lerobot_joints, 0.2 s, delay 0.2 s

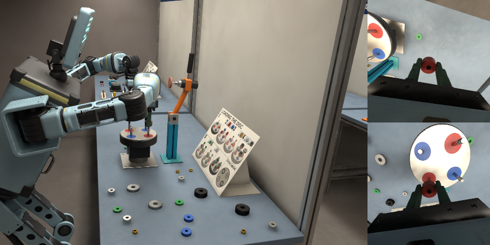R joints 129 5 -86 79 -80 97 -105, 501 36 218, 0 0 -100, 0 100 0, 35. L joints 142 59 -95 110 -73 100 -128, 454 305 255, 0 0 -100, 0 100 0, 35. Torso joints 392. Base. Camera 247 -1392 719, 27 91 -32, 96 -27 6
{"right_j1.pos": 128.8, "right_j2.pos": 4.9, "right_j3.pos": -86.3, "right_j4.pos": 79.3, "right_j5.pos": -80.3, "right_j6.pos": 96.5, "right_j7.pos": -104.7, "right_grip.pos": 32, "left_j1.pos": 142.0, "left_j2.pos": 59.5, "left_j3.pos": -95.0, "left_j4.pos": 110.4, "left_j5.pos": -73.2, "left_j6.pos": 100.4, "left_j7.pos": -128.2, "left_grip.pos": 32, "t1.pos": 391.5, "forward.pos": 0.0, "left.pos": 0.0, "turn_left.pos": 0.0}

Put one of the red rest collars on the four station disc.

{"right_j1.pos": 128.3, "right_j2.pos": 5.0, "right_j3.pos": -86.6, "right_j4.pos": 79.6, "right_j5.pos": -80.7, "right_j6.pos": 96.1, "right_j7.pos": -104.6, "right_grip.pos": 0, "left_j1.pos": 142.0, "left_j2.pos": 59.5, "left_j3.pos": -94.9, "left_j4.pos": 110.4, "left_j5.pos": -73.1, "left_j6.pos": 100.4, "left_j7.pos": -128.2, "left_grip.pos": 0, "t1.pos": 391.6, "forward.pos": -0.1, "left.pos": 0.1, "turn_left.pos": 0.0}
